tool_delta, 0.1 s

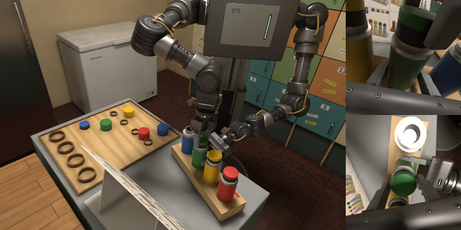R 133 602 697, 0 100 0, 66 0 75, 61. L 134 696 698, -83 37 -42, -45 0 89, 60. Base. Camera 1550, 2 57 82, 100 -3 0

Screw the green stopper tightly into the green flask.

R500500500500500441500 L500500500500500500490 B500500500
